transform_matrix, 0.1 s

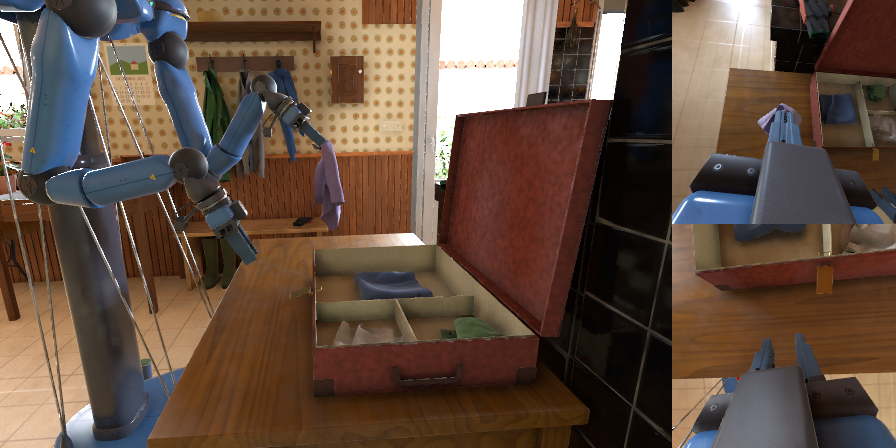R 354 -230 128, 47 5 -88, 11 -99 0, 32. L 526 111 358, 72 -9 -69, -13 -99 0, 2. Base. Camera 505 -1019 388, 5 97 -24, 100 -6 -2
right matrix: 0.877 0.113 0.468 0.354 0.100 -0.994 0.053 -0.230 0.471 0.000 -0.882 0.128; gripper: 0.032
left matrix: 0.684 -0.129 0.718 0.526 -0.090 -0.992 -0.092 0.111 0.724 -0.002 -0.690 0.358; gripper: 0.002
base: 0.000 0.000 0.000

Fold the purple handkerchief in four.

right matrix: 0.877 0.113 0.468 0.354 0.100 -0.994 0.053 -0.230 0.471 0.000 -0.882 0.127
left matrix: 0.681 -0.131 0.721 0.516 -0.091 -0.991 -0.094 0.112 0.727 -0.001 -0.687 0.362; gripper: 0.006
